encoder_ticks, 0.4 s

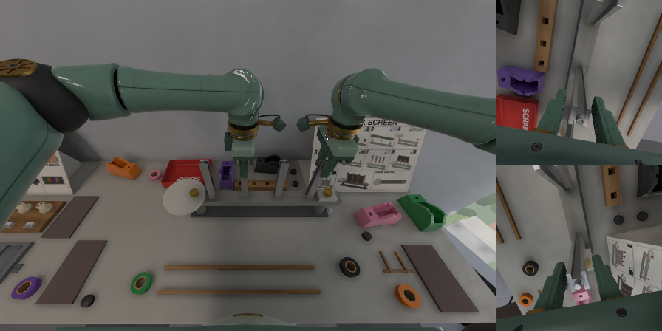R joints 99 47 -90 108 129 -111 7, 461 -210 245, 0 0 -100, 100 2 0, 35. L joints 107 13 -100 92 130 -100 18, 460 12 245, 0 1 -100, -100 1 0, 35. Torso joints 337. Base. Head 0 47. Camera 146 0 593, 68 0 -73, 0 -100 0
3177,2579,1026,3278,3511,780,2124,35,3266,2195,915,3094,3532,914,2247,35,337,0,0,2048,2049,2583

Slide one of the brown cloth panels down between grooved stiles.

3213,2577,1025,3274,3555,756,2135,35,3309,2199,925,3090,3587,885,2255,35,337,0,0,2048,2048,2583
